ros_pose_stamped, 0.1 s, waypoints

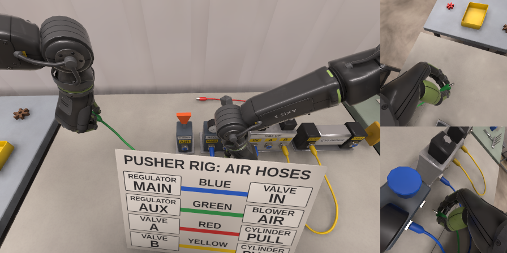R 367 -136 57, -1 30 -95, 0 -95 -30, 9, tips 16 34 124, 24 58 125, 6 57 125, -11 43 56, -22 42 51. L 419 241 233, 51 -9 -85, 65 -61 45, 10, tips 15 -34 124, 24 -58 125, 6 -59 125, -10 -43 56, -22 -42 51. Base. Camera 98 -1 599, 61 -1 -80, -2 -100 0
right_pose: {position: {x: 0.3668, y: -0.1360, z: 0.0569}, orientation: {x: -0.988, y: 0.000, z: 0.005, w: 0.153}}
right_gripper: {position: 0.0087}
right_thumb: {thumb_x: 0.0158, thumb_y: 0.0338, thumb_z: 0.1243}
right_index: {index_x: 0.0244, index_y: 0.0576, index_z: 0.1250}
right_middle: {middle_x: 0.0065, middle_y: 0.0574, middle_z: 0.1252}
right_ring: {ring_x: -0.0105, ring_y: 0.0434, ring_z: 0.0555}
right_little: {little_x: -0.0222, little_y: 0.0417, little_z: 0.0506}
left_pose: {position: {x: 0.4190, y: 0.2411, z: 0.2329}, orientation: {x: 0.870, y: 0.414, z: 0.220, w: 0.156}}
left_gripper: {position: 0.0096}
left_thumb: {thumb_x: 0.0152, thumb_y: -0.0341, thumb_z: 0.1240}
left_index: {index_x: 0.0244, index_y: -0.0584, index_z: 0.1252}
left_middle: {middle_x: 0.0058, middle_y: -0.0590, middle_z: 0.1249}
left_ring: {ring_x: -0.0105, ring_y: -0.0429, ring_z: 0.0557}
left_little: {little_x: -0.0219, little_y: -0.0417, little_z: 0.0505}
base: {forward: 0.0000, left: 0.0000, turn_left: 0.000}

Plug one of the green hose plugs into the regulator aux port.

right_pose: {position: {x: 0.3697, y: -0.1356, z: 0.0571}, orientation: {x: -0.988, y: 0.000, z: 0.005, w: 0.153}}
right_gripper: {position: 0.0000}
right_thumb: {thumb_x: 0.0186, thumb_y: 0.0620, thumb_z: 0.1122}
right_index: {index_x: 0.0216, index_y: 0.0451, index_z: 0.1200}
right_middle: {middle_x: 0.0052, middle_y: 0.0429, middle_z: 0.1176}
right_ring: {ring_x: -0.0107, ring_y: 0.0437, ring_z: 0.0553}
right_little: {little_x: -0.0217, little_y: 0.0417, little_z: 0.0510}
left_pose: {position: {x: 0.4182, y: 0.2411, z: 0.2333}, orientation: {x: 0.869, y: 0.416, z: 0.222, w: 0.154}}
left_gripper: {position: 0.0000}
left_thumb: {thumb_x: 0.0190, thumb_y: -0.0602, thumb_z: 0.1129}
left_index: {index_x: 0.0216, index_y: -0.0450, index_z: 0.1203}
left_middle: {middle_x: 0.0052, middle_y: -0.0462, middle_z: 0.1188}
left_ring: {ring_x: -0.0107, ring_y: -0.0431, ring_z: 0.0553}
left_little: {little_x: -0.0211, little_y: -0.0409, little_z: 0.0510}
base: {forward: 0.0008, left: 0.0005, turn_left: 0.000}
